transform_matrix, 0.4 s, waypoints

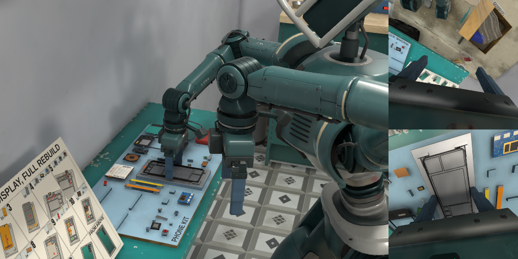R 378 -294 818, 0 0 -100, 35 94 0, 75. L 306 282 1098, 0 0 -100, 0 100 0, 110. Base. Camera 456 1147 1625, -8 -90 -43, -100 7 4
right matrix: -0.938 0.347 0.002 0.378 0.347 0.938 0.001 -0.294 -0.001 0.002 -1.000 0.818; gripper: 0.075
left matrix: -1.000 0.000 0.000 0.306 0.000 1.000 0.000 0.282 0.000 0.000 -1.000 1.098; gripper: 0.110
base: 0.000 0.000 0.000

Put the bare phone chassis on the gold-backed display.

right gripper: 0.090
